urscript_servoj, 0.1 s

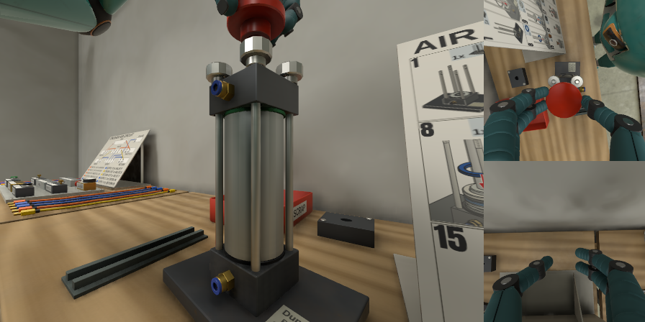R joints 122 76 -56 90 -88 104 -47, 575 -278 264, 34 0 -94, 1 -100 1, 33, tips 0 -26 145, 12 24 146, -12 24 146. L joints 142 80 -62 123 -46 97 -111, 318 139 267, 3 -15 -99, -96 27 -6, 46, tips 0 32 145, 12 -31 146, -12 -31 146. Torso joints 382. Base. Head 34 0. Camera 169 51 129, 82 57 0, 57 -82 0
servoj([2.1304, 1.3312, -0.9839, 1.5760, -1.5310, 1.8235, -0.8258]) # right
rq_move(189) # right
set_thumb([0.000, -0.026, 0.145]) # right
set_index([0.012, 0.024, 0.146]) # right
set_middle([-0.012, 0.024, 0.146]) # right
servoj([2.4698, 1.3901, -1.0884, 2.1553, -0.7945, 1.6993, -1.9289]) # left
rq_move(162) # left
set_thumb([0.000, 0.032, 0.145]) # left
set_index([0.012, -0.031, 0.146]) # left
set_middle([-0.012, -0.031, 0.146]) # left
set_torso([0.382])
set_base([0.000, 0.000, 0.0000])
set_head([0.6010, 0.0001])

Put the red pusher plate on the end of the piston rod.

servoj([2.1302, 1.3309, -0.9841, 1.5750, -1.5314, 1.8232, -0.8265]) # right
rq_move(188) # right
servoj([2.4605, 1.3941, -1.0889, 2.1655, -0.8015, 1.6911, -1.9296]) # left
rq_move(193) # left
set_thumb([0.000, 0.015, 0.141]) # left
set_index([0.012, -0.017, 0.143]) # left
set_middle([-0.012, -0.017, 0.143]) # left
set_base([0.000, 0.000, 0.0002])
